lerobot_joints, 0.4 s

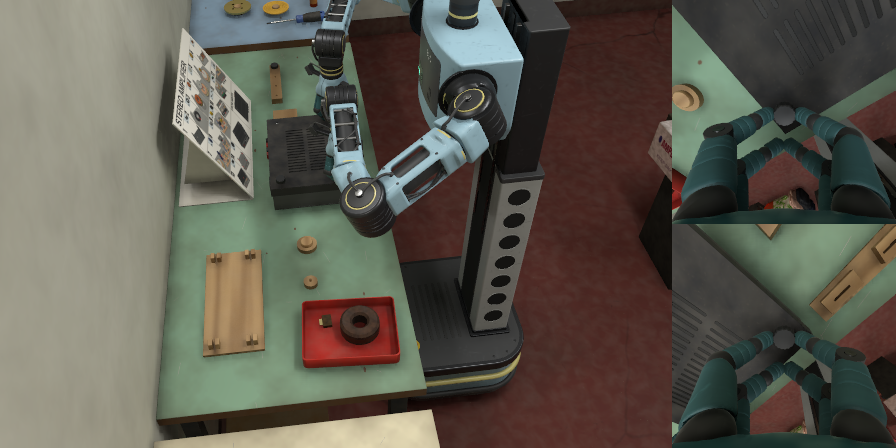R joints 73 65 -88 138 75 -86 -148, 320 -192 918, 0 0 -100, -75 -66 0, 19, tips 19 -17 131, 19 18 131, -19 7 128, -19 -7 128. L joints 65 29 -82 125 69 -99 145, 319 43 918, 0 1 -100, -60 -80 0, 19, tips 19 18 130, 19 -17 131, -19 -7 127, -19 7 127. Torso joints 720. Base. Camera 428 1248 2030, -5 -68 -73, -99 11 -4
{"right_j1.pos": 72.8, "right_j2.pos": 65.4, "right_j3.pos": -88.2, "right_j4.pos": 138.4, "right_j5.pos": 74.7, "right_j6.pos": -86.1, "right_j7.pos": -148.3, "right_grip.pos": 17, "right_thumb_x.pos": 18.6, "right_thumb_y.pos": -17.2, "right_thumb_z.pos": 130.9, "right_index_x.pos": 18.6, "right_index_y.pos": 17.9, "right_index_z.pos": 130.7, "right_middle_x.pos": -18.6, "right_middle_y.pos": 7.0, "right_middle_z.pos": 127.6, "right_ring_x.pos": -18.6, "right_ring_y.pos": -6.8, "right_ring_z.pos": 127.6, "left_j1.pos": 64.7, "left_j2.pos": 29.3, "left_j3.pos": -81.5, "left_j4.pos": 124.5, "left_j5.pos": 69.3, "left_j6.pos": -98.9, "left_j7.pos": 145.0, "left_grip.pos": 17, "left_thumb_x.pos": 18.9, "left_thumb_y.pos": 17.8, "left_thumb_z.pos": 130.5, "left_index_x.pos": 18.6, "left_index_y.pos": -17.0, "left_index_z.pos": 130.6, "left_middle_x.pos": -18.6, "left_middle_y.pos": -7.2, "left_middle_z.pos": 127.0, "left_ring_x.pos": -18.6, "left_ring_y.pos": 6.9, "left_ring_z.pos": 127.1, "t1.pos": 719.8, "forward.pos": 0.0, "left.pos": 0.0, "turn_left.pos": 0.0}

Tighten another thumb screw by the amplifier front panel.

{"right_j1.pos": 69.9, "right_j2.pos": 62.5, "right_j3.pos": -84.2, "right_j4.pos": 134.1, "right_j5.pos": 75.0, "right_j6.pos": -87.7, "right_j7.pos": -91.1, "right_grip.pos": 4, "right_thumb_x.pos": 18.9, "right_thumb_y.pos": -11.2, "right_thumb_z.pos": 129.0, "right_index_x.pos": 18.6, "right_index_y.pos": 8.9, "right_index_z.pos": 127.8, "right_middle_x.pos": -18.6, "right_middle_y.pos": 8.0, "right_middle_z.pos": 127.6, "right_ring_x.pos": -18.6, "right_ring_y.pos": -7.8, "right_ring_z.pos": 127.7, "left_j1.pos": 70.7, "left_j2.pos": 31.1, "left_j3.pos": -85.8, "left_j4.pos": 122.3, "left_j5.pos": 72.6, "left_j6.pos": -94.0, "left_j7.pos": 84.5, "left_grip.pos": 4, "left_thumb_x.pos": 18.8, "left_thumb_y.pos": 9.1, "left_thumb_z.pos": 127.5, "left_index_x.pos": 18.6, "left_index_y.pos": -4.0, "left_index_z.pos": 126.6, "left_middle_x.pos": -18.6, "left_middle_y.pos": -5.6, "left_middle_z.pos": 126.8, "left_ring_x.pos": -18.6, "left_ring_y.pos": 4.9, "left_ring_z.pos": 126.3, "t1.pos": 720.7, "forward.pos": 0.0, "left.pos": 0.1, "turn_left.pos": 0.0}
